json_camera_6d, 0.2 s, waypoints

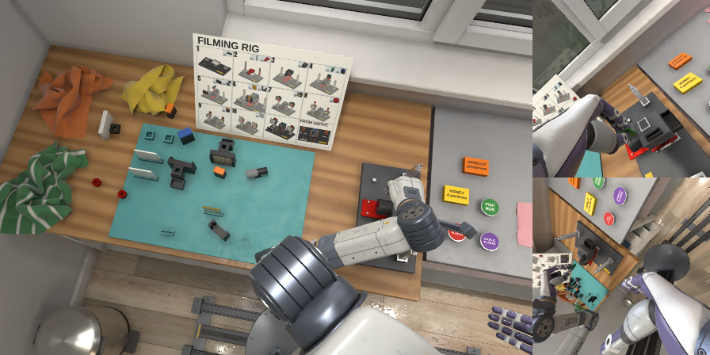R 496 288 810, -94 -33 7, 4 8 100, 96, tips 15 -12 123, 21 106 124, 4 106 125, -13 107 122, -28 104 102. L 331 61 985, 1 31 95, -19 94 -30, 0, tips 14 -39 124, 23 -52 126, 6 -54 125, -10 -43 56, -22 -41 51. Base. Camera 1139, 0 -31 -95
{"right": {"position": [0.496, 0.288, 0.810], "rotation": [0.332, -0.941, 0.061, 0.044, 0.080, 0.996], "gripper": 0.096, "thumb": [0.015, -0.012, 0.123], "index": [0.021, 0.106, 0.124], "middle": [0.004, 0.106, 0.125], "ring": [-0.013, 0.107, 0.122], "little": [-0.028, 0.104, 0.102]}, "left": {"position": [0.331, 0.061, 0.985], "rotation": [0.983, 0.175, -0.062, -0.186, 0.936, -0.300], "gripper": 0.000, "thumb": [0.014, -0.039, 0.124], "index": [0.023, -0.052, 0.126], "middle": [0.006, -0.054, 0.125], "ring": [-0.010, -0.043, 0.056], "little": [-0.022, -0.041, 0.051]}, "base": [0.000, 0.000, 0.000]}

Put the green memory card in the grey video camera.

{"right": {"position": [0.496, 0.289, 0.810], "rotation": [0.332, -0.941, 0.060, 0.045, 0.079, 0.996], "gripper": 0.096, "thumb": [0.015, -0.012, 0.123], "index": [0.021, 0.106, 0.124], "middle": [0.004, 0.106, 0.125], "ring": [-0.013, 0.107, 0.122], "little": [-0.028, 0.104, 0.102]}, "left": {"position": [0.362, 0.080, 0.986], "rotation": [0.982, 0.176, -0.065, -0.188, 0.934, -0.305], "gripper": 0.000, "thumb": [0.017, -0.057, 0.118], "index": [0.021, -0.041, 0.121], "middle": [0.005, -0.047, 0.121], "ring": [-0.010, -0.043, 0.056], "little": [-0.021, -0.041, 0.052]}, "base": [0.000, 0.000, 0.000]}
